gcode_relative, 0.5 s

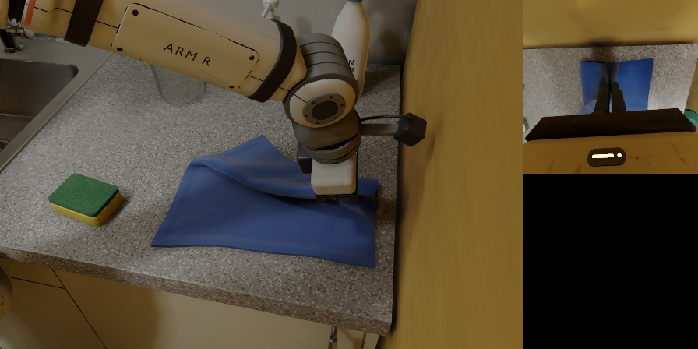R 645 368 986, 20 28 -94, 9 -96 -27, 4. Camera 648 -57 1429, -20 69 -70, 97 24 -5

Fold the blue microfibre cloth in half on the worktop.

G91 G1 X2.9 Y-27.9 Z-38.1 A2.1 B2.9 C-0.1 S6.0
